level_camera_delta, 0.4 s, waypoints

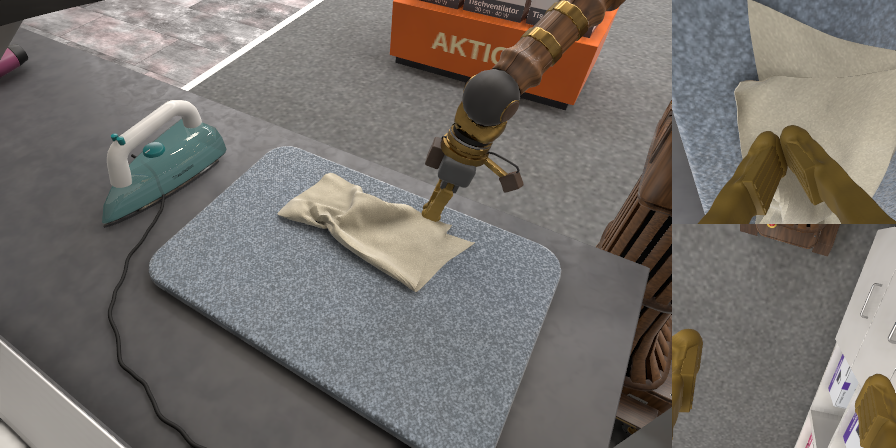R 479 380 899, 0 100 0, -54 1 -84, 100. L 142 546 511, -25 97 -6, -28 -13 -95, 0. Camera 1532, -2 75 66, 100 3 0

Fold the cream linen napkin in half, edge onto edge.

R500500500500500500500 L512508492499498499500
